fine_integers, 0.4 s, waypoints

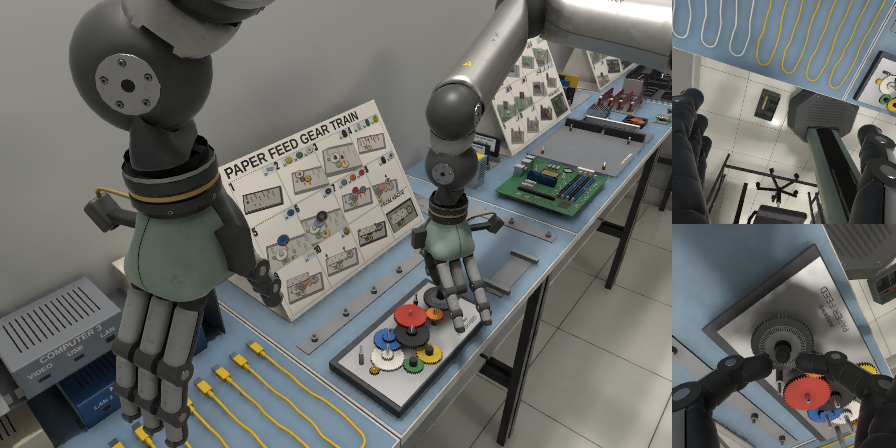R 414 -96 866, -2 3 -100, -72 69 3, 17, tips 0 -18 129, 23 102 130, 0 17 130, -23 102 130. L 474 341 1120, 0 0 -100, 0 -100 0, 126, tips 0 76 145, 23 -74 147, 0 -74 147, -23 -74 147. Base. Camera 233 533 1426, 44 -71 -55, -87 -49 -5
41441,-9560,86602,12329,-28808,-529,1695,0,-1808,12882,2303,10198,12967,0,1657,13044,-2303,10207,12968,47398,34098,111984,31400,5,-30,12610,0,7574,14486,2303,-7408,14653,0,-7408,14653,-2303,-7408,14653,0,0,0

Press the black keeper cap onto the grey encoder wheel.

41374,-9585,86832,12336,-28798,-680,1099,0,-1407,12882,2303,10166,12995,0,1257,13044,-2303,10130,13058,47423,34072,111979,31407,5,-15,12610,0,7575,14486,2303,-7410,14652,0,-7410,14652,-2303,-7410,14652,-41,46,-2
